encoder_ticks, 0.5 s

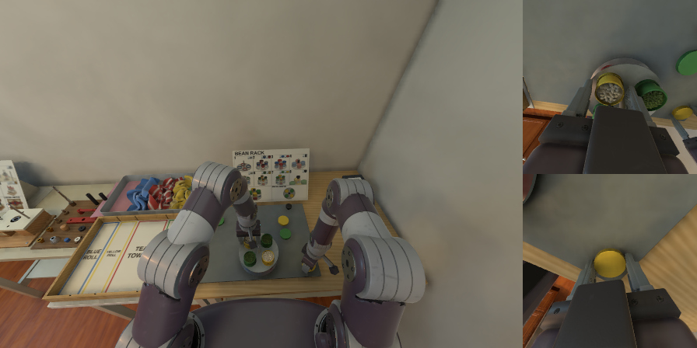R joints 6 28 58 94 3 0 -56, 330 -218 24, 0 0 -100, 72 -69 0, 55. L joints -23 43 18 101 0 18 25, 412 39 93, 0 0 -100, 3 -100 0, 62. Torso joints 797. Base. Camera 25 -3 858, 72 -2 -69, -3 -100 0
2117,2362,2710,3120,2082,2046,1417,55,1786,2537,2252,3197,2049,2255,2329,62,797,0,0,2048

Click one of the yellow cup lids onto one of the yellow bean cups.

2101,2341,2662,3178,2092,2056,1422,44,1796,2490,2269,3195,2049,2287,2308,67,803,0,0,2048
